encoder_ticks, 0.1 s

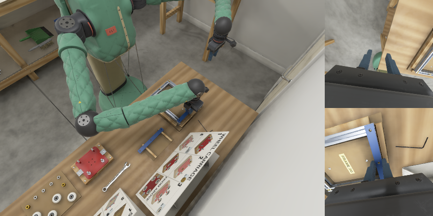R joints 81 32 -78 98 83 -98 -25, 797 -68 65, 0 0 -100, 100 -1 0, 19. L joints 89 57 -79 116 -86 99 59, 691 272 152, -1 0 -100, -1 -100 0, 40. Torso joints 594. Base. Camera 1018 -549 974, -32 37 -87, 74 67 2
2967,2416,1161,3167,2991,935,1763,19,3062,2694,1145,3365,1066,3174,2718,40,594,0,0,2048

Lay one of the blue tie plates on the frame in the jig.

2967,2416,1160,3166,2991,935,1763,36,3062,2694,1145,3365,1066,3174,2717,40,594,0,0,2048
